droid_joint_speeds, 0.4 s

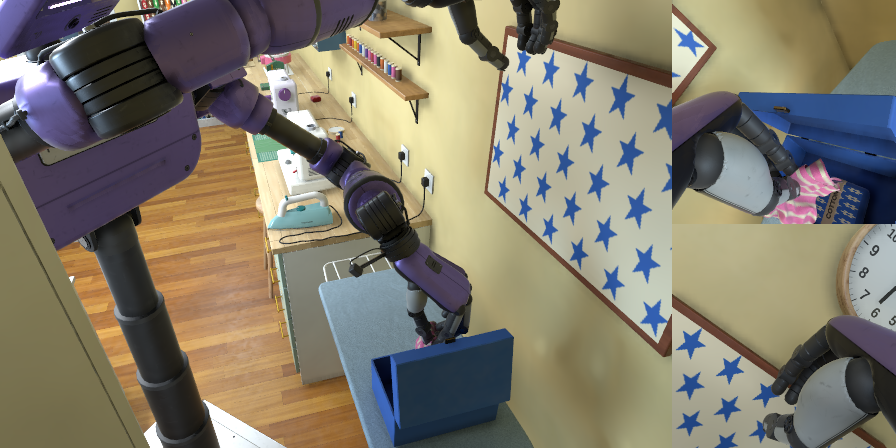R joints 113 -21 -85 53 64 -43 48, 790 507 1716, 38 37 -85, 60 60 53, 31, tips 26 54 218, 37 110 219, 7 110 219, -22 111 213, -48 114 191. L joints 38 36 -49 110 22 -87 56, 751 269 1102, -3 1 -100, -99 -10 3, 0, tips 26 -71 217, 37 -93 221, 6 -89 218, -22 -88 213, -48 -91 191. Torso joints 789. Camera 1003 -496 1944, -47 70 -54, 85 52 -6

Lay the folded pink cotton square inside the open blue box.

[0.00, 0.00, 0.01, -0.01, 0.01, 0.00, -0.01, 0.82, 0.000, 0.000, 0.000, 0.000, 0.000, 0.000, 0.000, 0.000, 0.000, 0.000, 0.000, 0.000, 0.000, 0.000, 0.000, -0.07, 0.07, -0.08, -0.11, 0.03, 0.33, -0.17, 1.00, 0.000, 0.000, 0.000, 0.000, 0.000, 0.000, 0.000, 0.000, 0.000, 0.000, 0.000, 0.000, 0.000, 0.000, 0.000, -0.005]
